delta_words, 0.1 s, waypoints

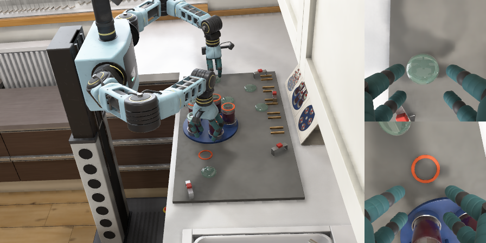R -3 971 1235, 1 100 0, -91 0 42, 46, tips 19 -31 131, 19 31 131, -19 30 131, -19 -31 131. L 48 1000 1707, 0 100 0, 9 0 -100, 47, tips 18 32 131, 19 -32 131, -19 -32 131, -19 31 131. Base. Camera 1064, -6 59 80, 100 9 0

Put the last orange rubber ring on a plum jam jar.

R left 12 down 31 near 26 tipaway 0 open 1t500500500i500500500m500500500r500500500 L away 1 tipaway 0 open 1t500500500i500500500m500500500r500500500 B500500500
